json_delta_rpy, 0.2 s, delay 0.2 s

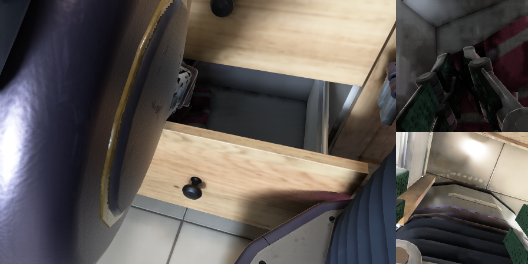R 347 53 346, 0 0 -100, 0 -100 0, 112. L 522 481 142, 64 25 -73, 11 -97 -24, 14. Camera 26 261 616, 62 21 -75, 29 -96 -2

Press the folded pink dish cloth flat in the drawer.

{"left": {"position": {"x": -0.4, "y": 8.5, "z": 0.9}, "rotation": {"roll": 2.0, "pitch": -0.3, "yaw": 0.5}}}
